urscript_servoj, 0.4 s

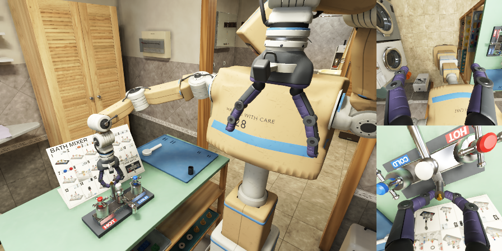R joints 61 62 -75 66 -74 -8 116, 358 -531 121, -1 0 -100, 91 -41 -1, 14, tips 0 -15 145, 0 16 146. L joints 159 -9 -146 72 -48 83 -103, 386 120 591, 1 0 -100, 0 -100 0, 126, tips 0 75 146, 0 -74 147. Torso joints 668. Base. Camera 740 216 759, -72 -57 -40, -62 78 1
servoj([1.0583, 1.0736, -1.3155, 1.1566, -1.2929, -0.1388, 2.0257]) # right
rq_move(226) # right
set_thumb([0.000, -0.015, 0.145]) # right
set_index([0.000, 0.016, 0.146]) # right
servoj([2.7778, -0.1531, -2.5497, 1.2492, -0.8337, 1.4510, -1.7997]) # left
rq_move(0) # left
set_thumb([0.000, 0.075, 0.146]) # left
set_index([0.000, -0.074, 0.147]) # left
set_torso([0.668])
set_base([0.000, 0.000, 0.0000])

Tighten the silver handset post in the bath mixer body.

servoj([1.0378, 1.0687, -1.2743, 1.1371, -1.3080, -0.1472, 2.1970]) # right
rq_move(255) # right
set_thumb([0.000, 0.010, 0.131]) # right
set_index([0.000, -0.021, 0.123]) # right
